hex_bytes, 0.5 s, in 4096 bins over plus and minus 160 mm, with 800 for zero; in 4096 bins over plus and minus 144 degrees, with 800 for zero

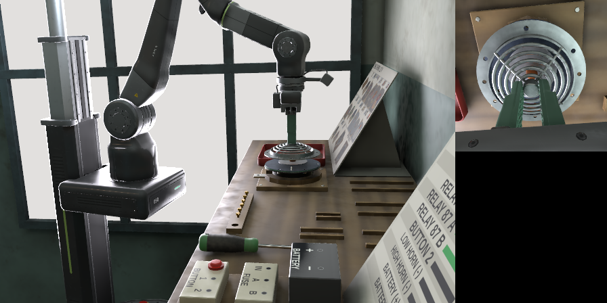R 150 265 1238, 0 100 0, -16 0 -99, 17. Base. Camera 378, -1 23 97, 100 4 0

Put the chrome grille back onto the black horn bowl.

7F880E846800800800E8A800800800
